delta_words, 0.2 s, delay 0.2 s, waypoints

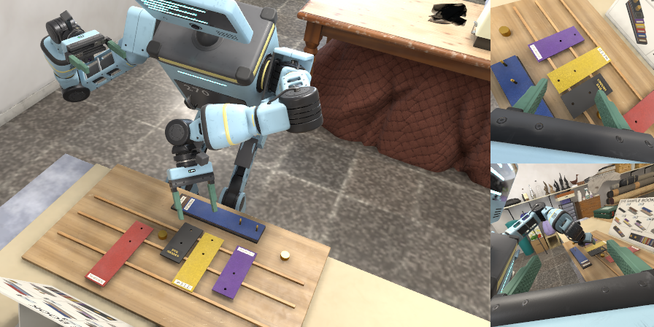R -341 643 1107, 74 7 -67, -67 4 -74, 110. L -51 867 769, 25 74 -63, -93 0 -37, 80. Camera 1723, 6 67 74, 100 -8 0

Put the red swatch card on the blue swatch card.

R right 1 L left 58 up 1 near 7 cw 18
